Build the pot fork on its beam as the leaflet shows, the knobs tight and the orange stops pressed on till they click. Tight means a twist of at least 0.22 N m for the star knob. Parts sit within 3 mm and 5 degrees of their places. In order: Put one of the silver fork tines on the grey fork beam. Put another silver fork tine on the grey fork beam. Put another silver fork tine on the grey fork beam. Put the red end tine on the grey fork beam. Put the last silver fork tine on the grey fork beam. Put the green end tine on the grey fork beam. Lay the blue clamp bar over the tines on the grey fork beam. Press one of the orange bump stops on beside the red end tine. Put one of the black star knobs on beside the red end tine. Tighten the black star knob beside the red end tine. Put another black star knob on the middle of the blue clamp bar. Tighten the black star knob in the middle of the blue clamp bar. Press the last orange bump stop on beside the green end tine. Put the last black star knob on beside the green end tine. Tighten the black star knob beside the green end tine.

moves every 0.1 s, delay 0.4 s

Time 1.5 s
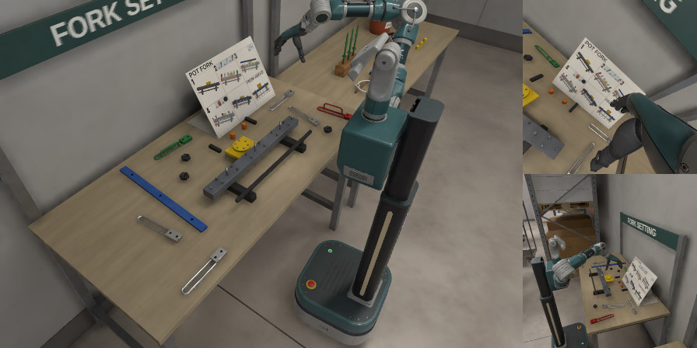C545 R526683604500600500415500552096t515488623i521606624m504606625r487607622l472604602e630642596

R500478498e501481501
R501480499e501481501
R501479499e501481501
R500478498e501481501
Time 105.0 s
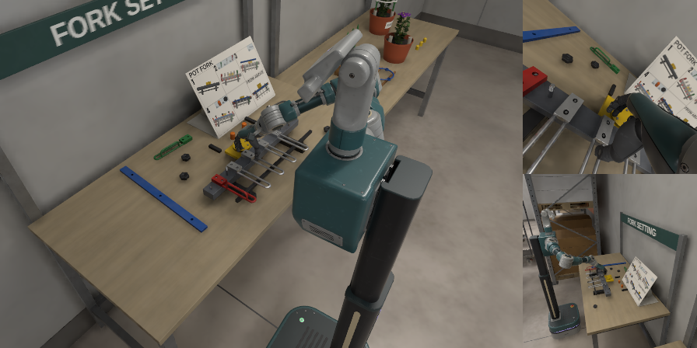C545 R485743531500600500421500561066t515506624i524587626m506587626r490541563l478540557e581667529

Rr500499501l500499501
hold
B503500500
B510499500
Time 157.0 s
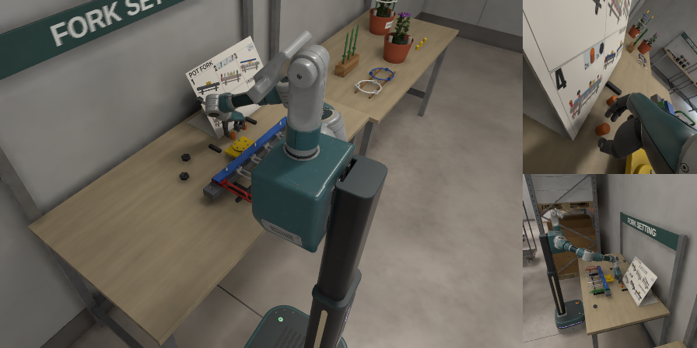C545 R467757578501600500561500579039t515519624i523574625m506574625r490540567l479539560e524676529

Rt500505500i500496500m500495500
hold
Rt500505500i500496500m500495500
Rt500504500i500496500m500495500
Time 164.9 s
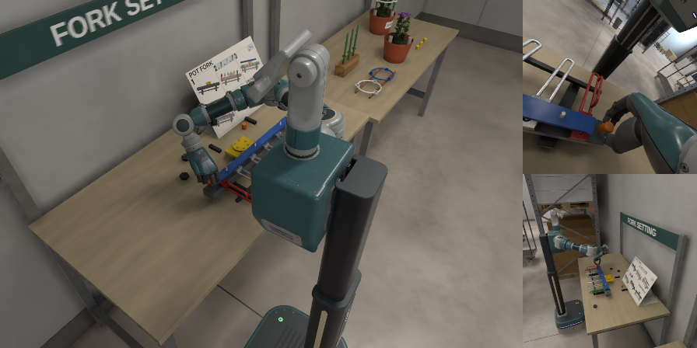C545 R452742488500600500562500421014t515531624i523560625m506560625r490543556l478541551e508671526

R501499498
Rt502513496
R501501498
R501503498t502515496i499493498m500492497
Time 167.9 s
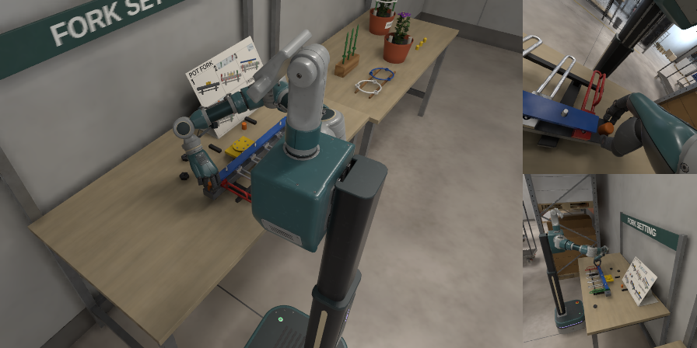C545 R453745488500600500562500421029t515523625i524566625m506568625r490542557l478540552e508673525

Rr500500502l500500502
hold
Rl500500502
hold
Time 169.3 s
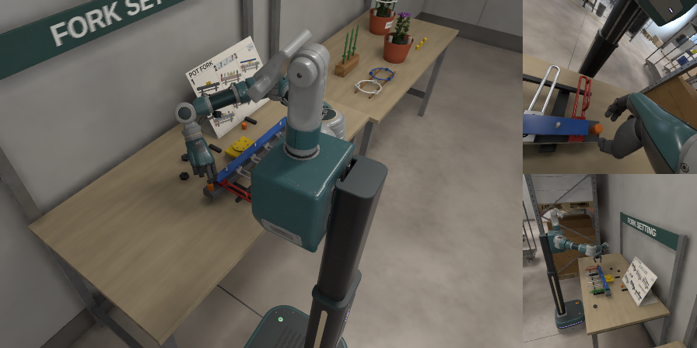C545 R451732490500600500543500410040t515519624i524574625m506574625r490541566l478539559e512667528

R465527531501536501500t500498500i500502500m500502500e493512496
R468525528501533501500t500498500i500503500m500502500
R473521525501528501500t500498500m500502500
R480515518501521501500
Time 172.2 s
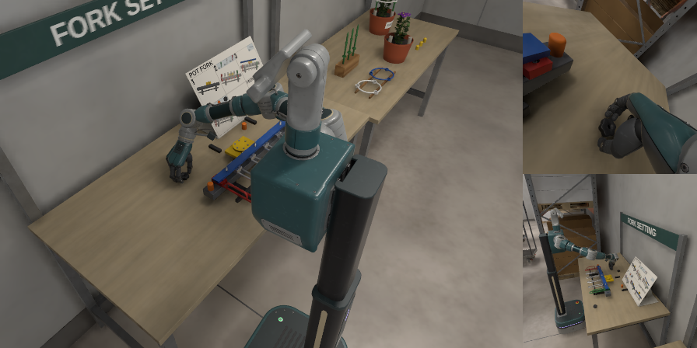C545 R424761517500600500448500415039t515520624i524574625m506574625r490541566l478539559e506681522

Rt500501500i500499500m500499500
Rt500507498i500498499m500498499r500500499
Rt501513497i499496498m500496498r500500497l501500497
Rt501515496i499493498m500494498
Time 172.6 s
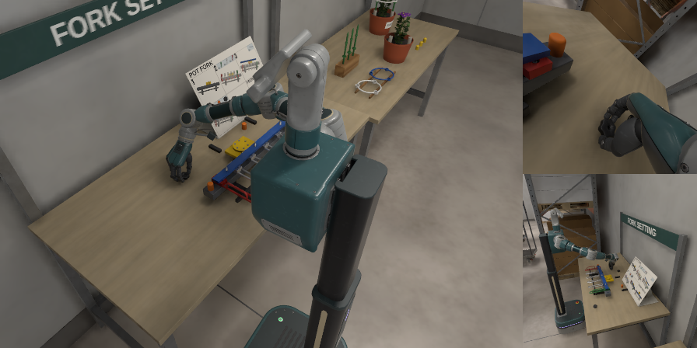C545 R424761517500600500448500415030t515523625i524568626m506568625r490541566l478539559e506681522

Rr500500497
Rm499493498r500500497l501501498
Rl501501498
Rr500500497l500501498
hold
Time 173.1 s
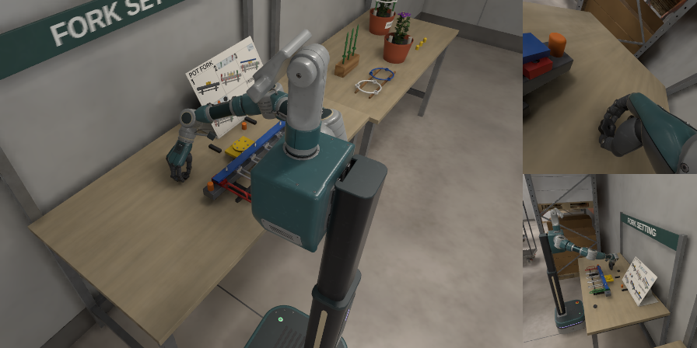C545 R424761517500600500448500415028t515525624i523568625m507568625r490540563l479539557e506681522

Rr500500497l500500498
R500498499
R500491499r500501498l500501498
R500484498
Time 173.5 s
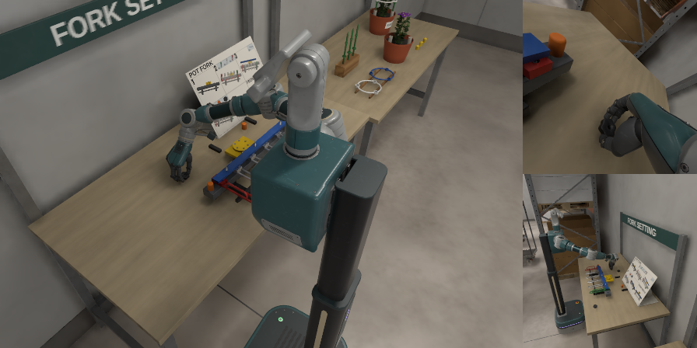C545 R424761517500600500448500415027t516526624i523568625m506568625r490540560l479540554e506681522

R501479498
R501479499r499501499l500501499
R500485499
hold
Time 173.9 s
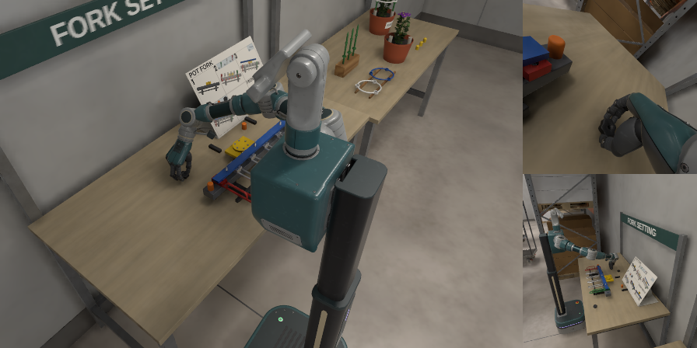C545 R423759517500600500448500415027t516526624i523568625m506568625r491541557l479541552e507681523

Rt500513497r500501499
R501500498
R503499498500499500500
R509494497500493500500
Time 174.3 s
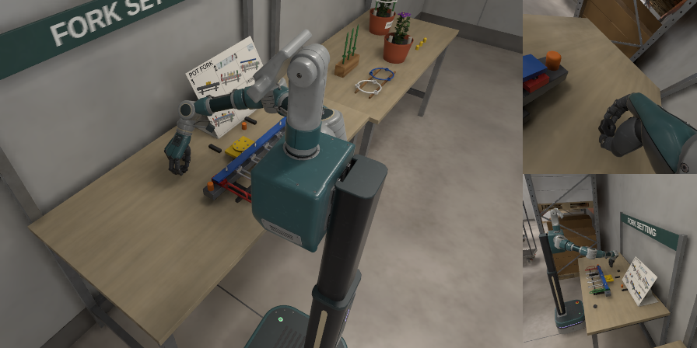C545 R423752517500600500448500415027t516526624i523568625m506568625r490542556l478542551e509677525

R517487494500486500500
R527479491500477500500e509488506
R536474489500469500500e511485507
R542470488499464500500e513484507
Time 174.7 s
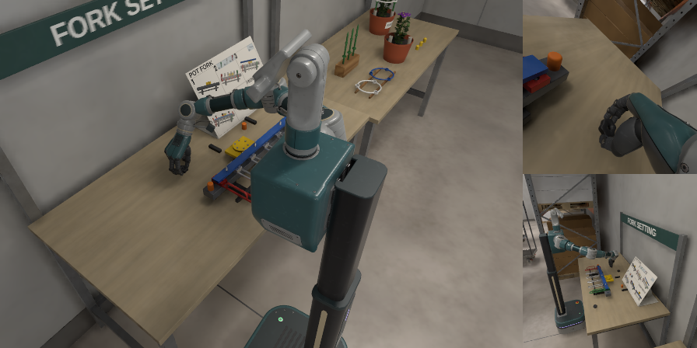C545 R424752517500600500449500414027t515525624i523568625m506568625r490543556l478542551e509677525

R545467487499462500500e514484507
R546467487500461499500e514485506
R546469487500460499500e512486505
R542475488500460499500e509487504
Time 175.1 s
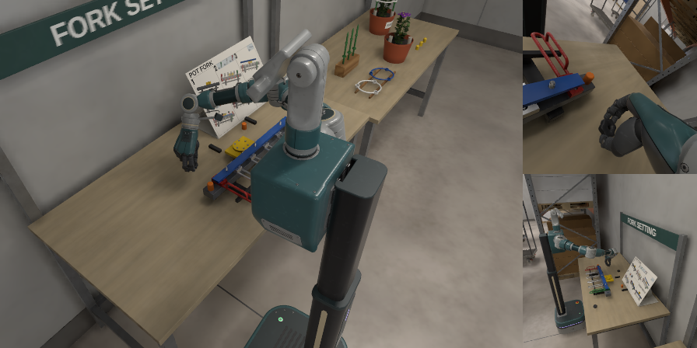C545 R436743513499600500484500401027t515525624i523568625m506568625r490543556l478542551e513673527

R537483489500461499500e507489503
R528496491500465499500
R518508493500471499500
R509516496500482498500
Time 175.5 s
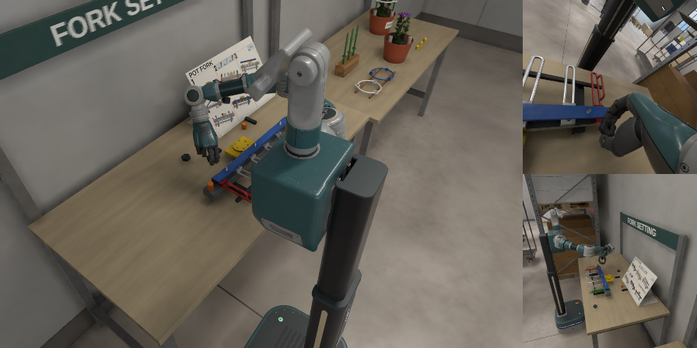C545 R456730508499600500540500408027t515525624i523568625m506568625r490543556l478542551e520666530

R503515498500492499500
R501509499
R501503498500499500500
hold
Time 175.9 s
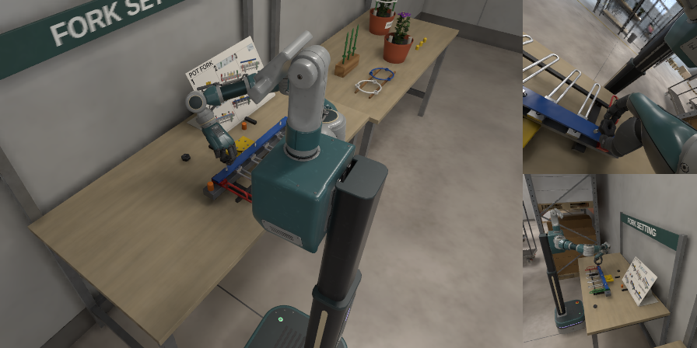C545 R466730505499600499577500436027t515525624i523568625m506568625r490543556l478542551e522664531

R500499498
hold
R498501500501501500500
R498503500
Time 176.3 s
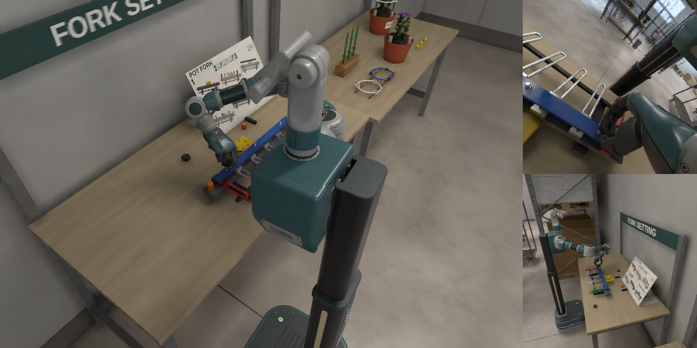C545 R466733506500600499580500440027t515525624i523568625m506568625r490543556l478542551e521666530

R498503500
R500501499501500500500
hold
hold
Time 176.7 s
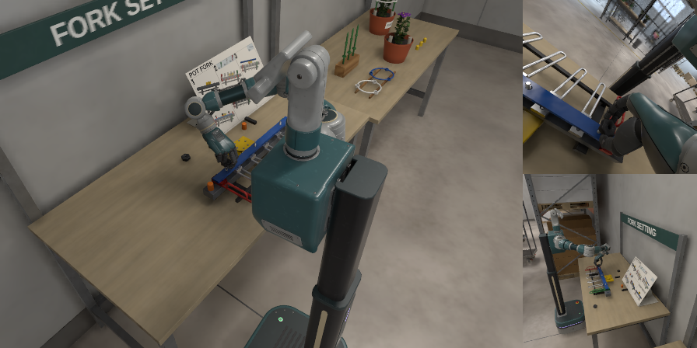C545 R466734506500600500579500439027t515525624i523568625m506568625r490543556l478542551e520666530

hold
hold
R501500498t501513497i499493498m500492497
R501502498499500500500
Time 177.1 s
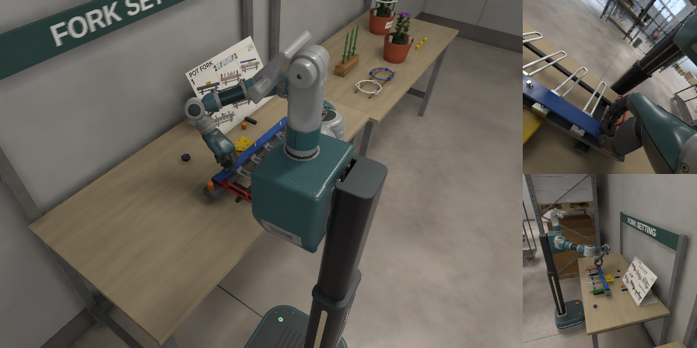C545 R465735506500600501579500439027t515525624i523568625m506568625r490543556l478542551e520666530

R501504498
R501506499
hold
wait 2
R500503498
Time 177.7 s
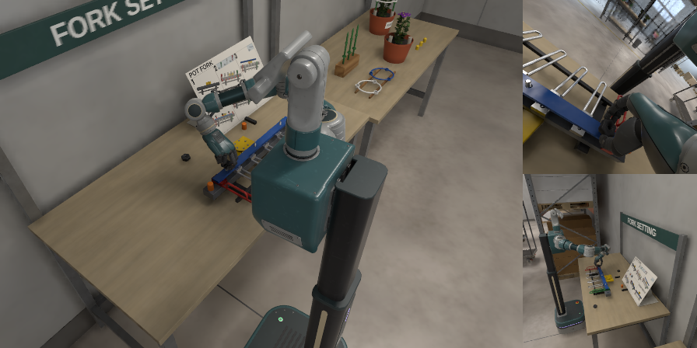C545 R466736506500600500579500439027t515525624i523567625m506568625r490543556l478542551e520667530

R500505499
R500504499
Rt501510498i500495499m500495498
Rt500503500i500498500m500498500
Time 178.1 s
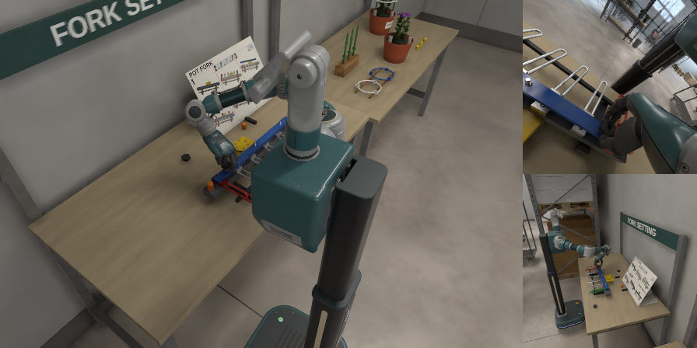C545 R466737506500600500579500439027t515525624i523567625m506568625r490543556l478542551e520667530

Rt500499500i500501500m500501500
Rt500499500m500501500
Rt500498500i500502500m500502500
hold
R501500498
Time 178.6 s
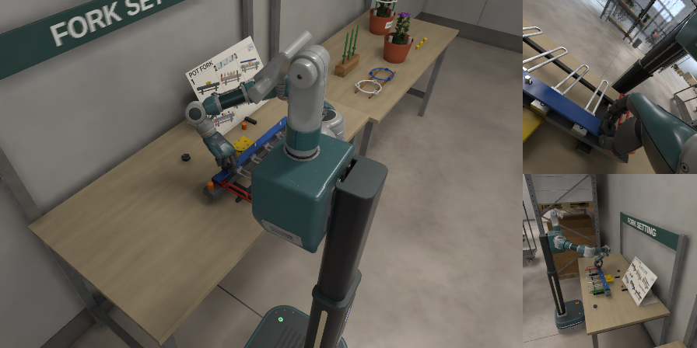C545 R466738506500600500579500439029t515524624i523569625m506569625r490543556l478542551e519668530

hold
Rr500499502l500499501
Rm500501500r500497503l501498505
Ri500501500r500498506l500499503
Rt500498500i500503500m500503500r500499504l501498506
R504499496t500494500i500507500m500506500r500500503
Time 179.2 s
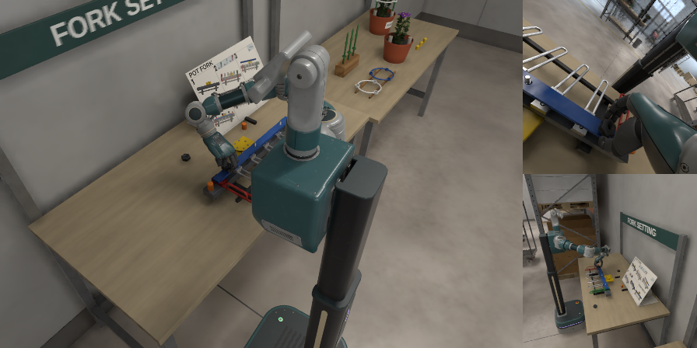C545 R466738506500600500579500439033t515523624i523570625m506570625r490543556l478542551e519668530

R507498493t500498500i500502500m500502500r500500502
R509498492t500494500i500506500m500506500r500500502l500500502
R510499493t500492500i500507500m500508500r500500502e504497501
R513499497500499499500t500494499r500500502
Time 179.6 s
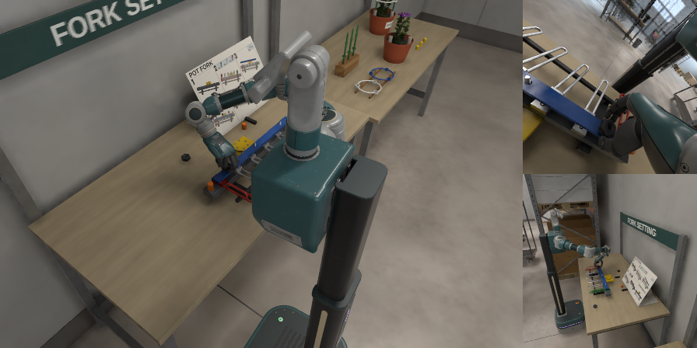C545 R466738506500600500579500439036t515522624i524572625m506573625r490540561l479540556e520668530

R516499502t501498499i500504500m500504500r500500502
R518500500
R518500494t503506500
R513499486t501508500
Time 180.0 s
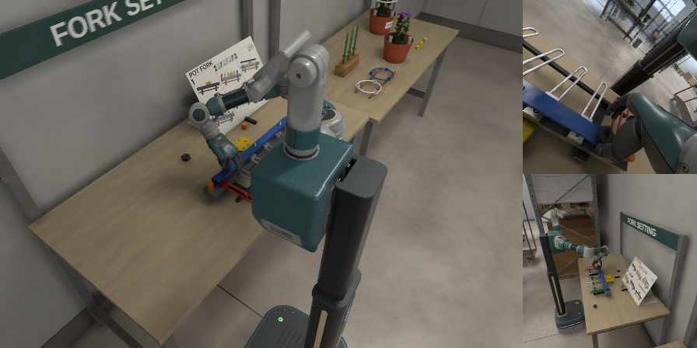C545 R469738504500600500579500439058t514508625i524580625m506581625r490540564l479539559e522668531

R506499481500500500500t499509500
R498499480t496510500
R490500481t492508500
R483500487t489503500
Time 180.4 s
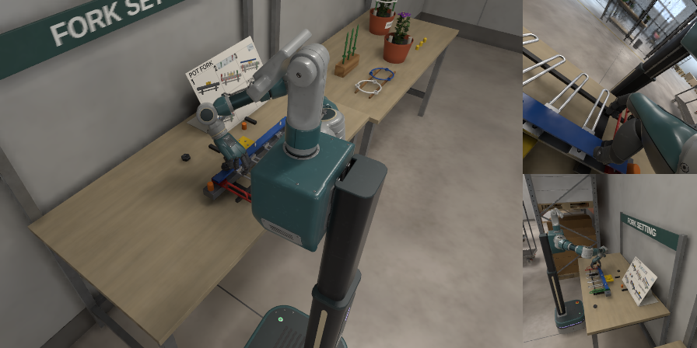C545 R476738504500600500579500439064t518504624i524582625m506583625r490540566l479539559e528667532

R480501495t487497501
R481501505t489491501
R486501512t494487501
R494501516t499487500
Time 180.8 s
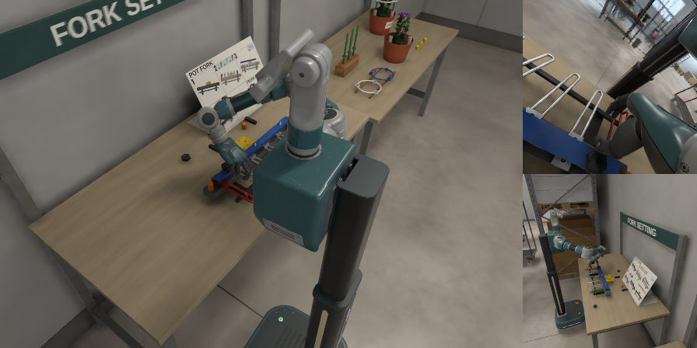C545 R476738497500600500579500439047t522520623i524582625m506583625r490540566l479539559e527668531

R502500516t502489500e502496501
R510499513t506492500
R515499508t508496501
R517499501t509500501
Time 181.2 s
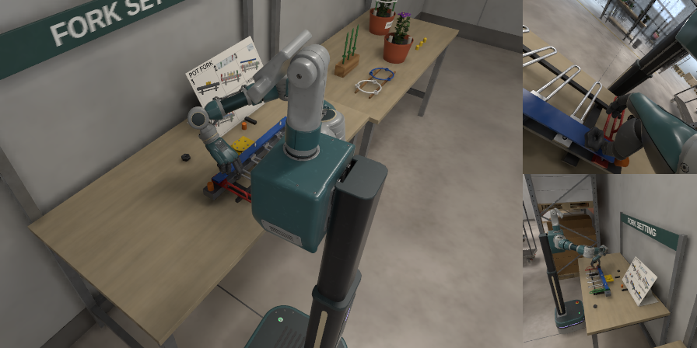C545 R468738499500600500580500440052t507515624i524582625m506583625r490540566l479539559e521669530

R517499494t509504501
R514500487t507508501
R508500481t503511501
R499499480t499513500
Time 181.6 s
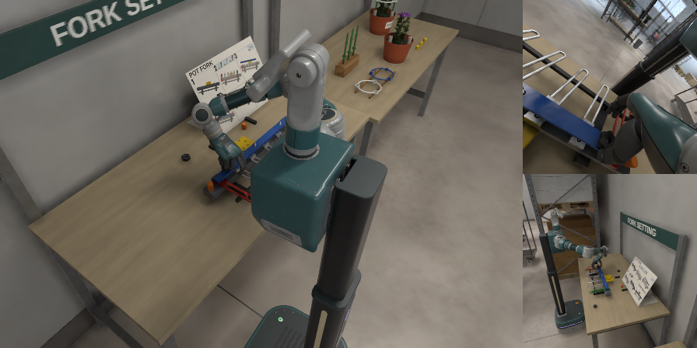C545 R472738504500600500580500440066t510502624i524582625m506583625r490540566l479539559e524667531

R491500481t494513500
R484500486t489510500
R480501492t486502500
R480501502t484493501
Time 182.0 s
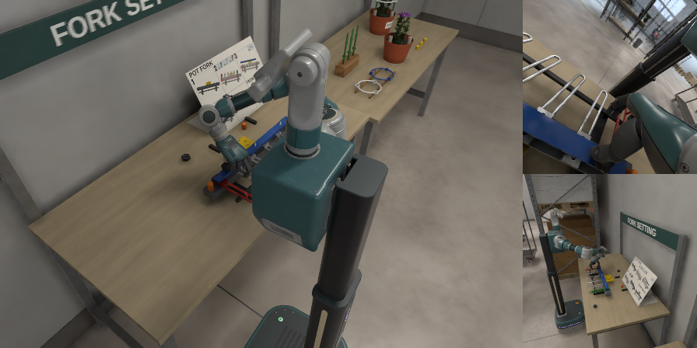C545 R477738501500600501579500439064t525504624i524582625m506583625r490540566l479539559e529667532

R484502511t487485501e489498498
R493502517t493481501
R502501517t499482500
R511500513t504487500
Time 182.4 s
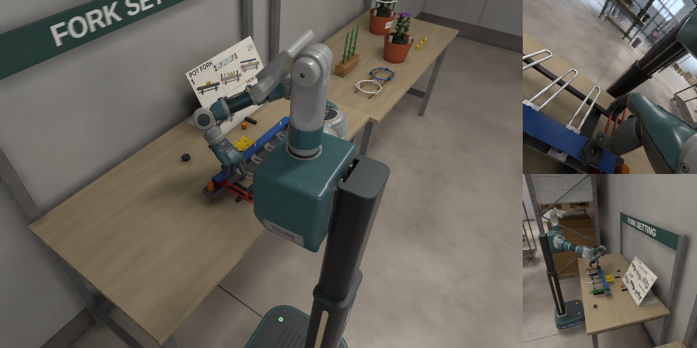C545 R472738496500600500579500439040t519528623i524582625m506583625r490540566l479539559e523668531

R515499508t507492500
R517499501t509498501
R517499493t509502501
R514500486t507506501
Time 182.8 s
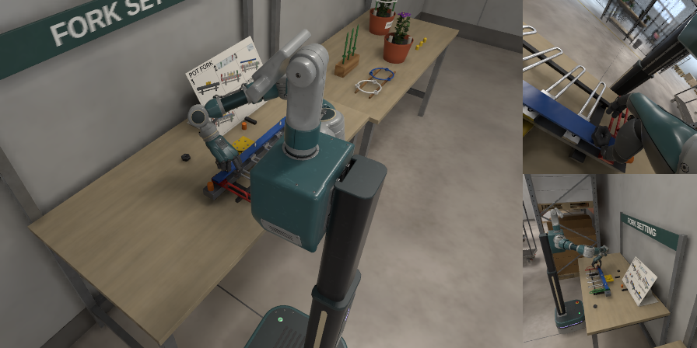C545 R469739503500600500580500440059t505508623i524582625m506583625r490540566l479539559e521668530

R508500481t503510501
R500500480t498512500
R492500480t494513500
R484500485t488511500
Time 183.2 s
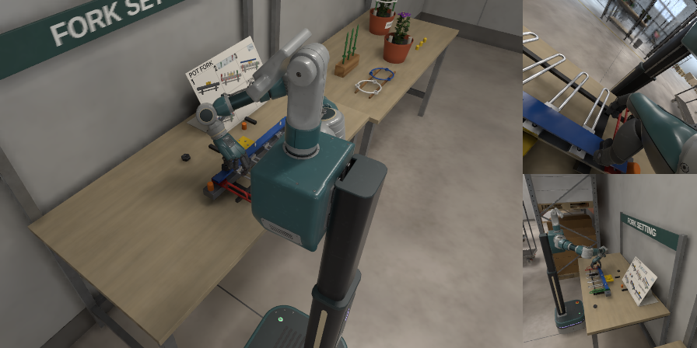C545 R475739504500600500579500439068t517499624i524582625m506583625r490540566l479539559e527667531

R479501492t485504500e480499497
R479502502t483495501e482499497
R483503510t486486501
R493502516t493482501
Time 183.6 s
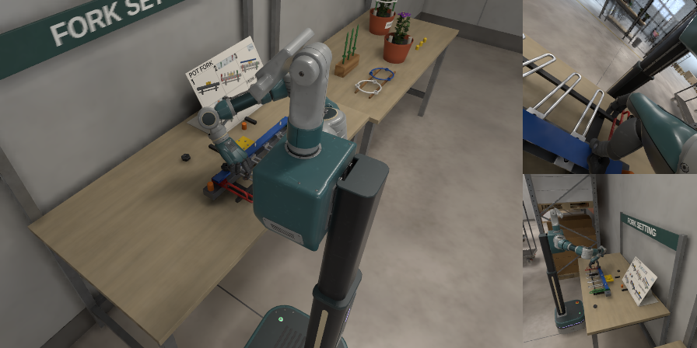C545 R476738498501600501579500438052t529516624i524582625m506583625r490540566l479539559e527668531

R503501518t499484501
R511499514t503488501
R515499508t507493501
R517499500t509499501
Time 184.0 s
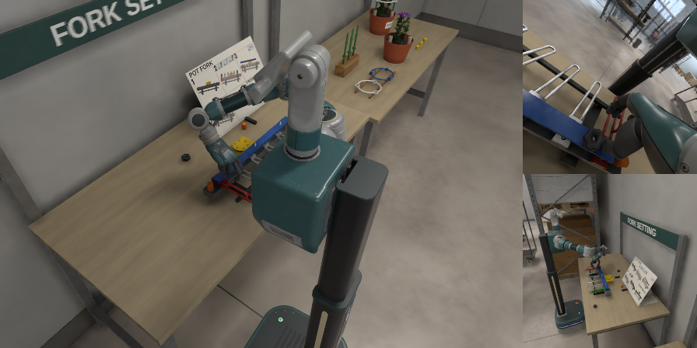C545 R468739499500600500580500439049t509519623i524582625m506583625r490540566l479539559e520668530

R517500493t509504501
R513500486t508509501
R508500481t504513500
R499500479t499515500
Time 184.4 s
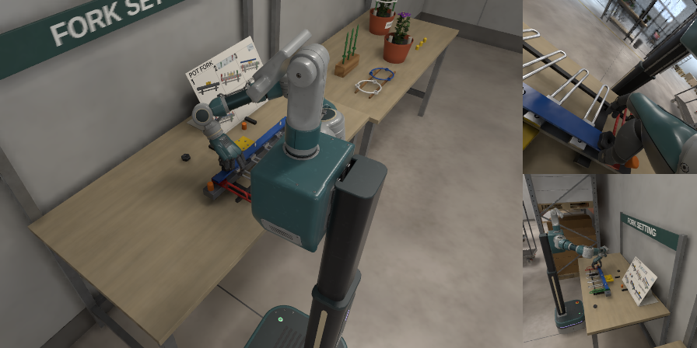C545 R472739504500600500580500440067t508501624i524582625m506583625r490540566l479539559e524667531

R492500480t494516500
R484500485t492511500
R480501492t489503500
R480501503t487494501e483499497
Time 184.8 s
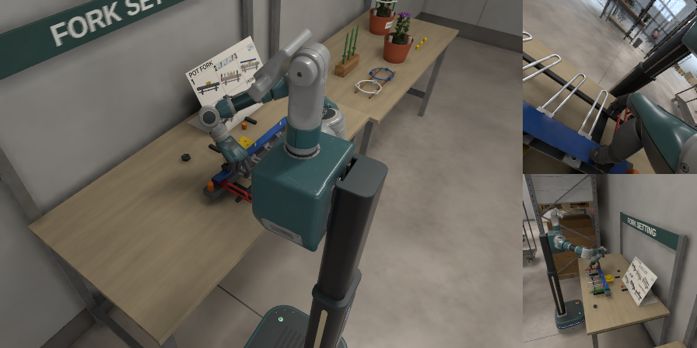C545 R477739501500600501579500439065t525503624i524582625m506583625r490540566l479539559e529668532

R485501511t485486501
R493502517t490480502
R501502518t497480501
R510500515t503484501
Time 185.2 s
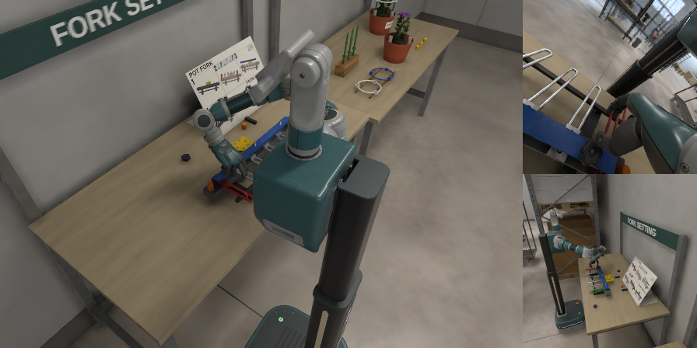C545 R472739496500600500579500439040t521528622i524582625m506583625r490540566l479539559e523669531

R515499508t507491501
R518499500t510496501
R518499495t510502501
R516499498t509507501
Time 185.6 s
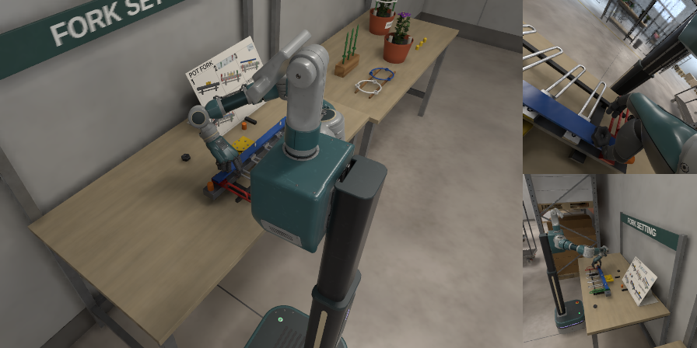C545 R469739503500600500580500440058t504509623i524582625m506583625r490540566l479539559e521668530

R512500503t506511501
R497500509t503512500
R480500513t499506500
R469500504e472499496
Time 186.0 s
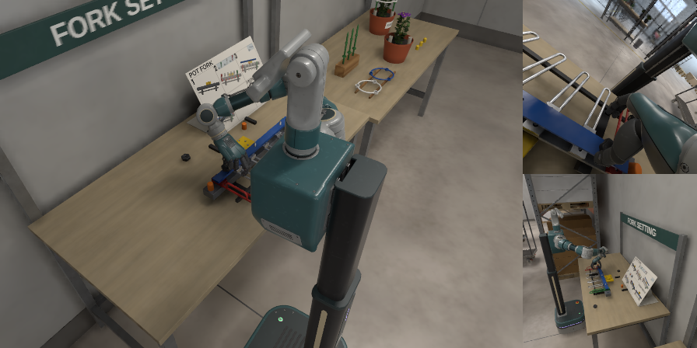C545 R476739504500600500580500439070t514498624i524582625m506583625r490540566l479539559e528667531

R469500492t497501500
R480499490
R494499494
hold
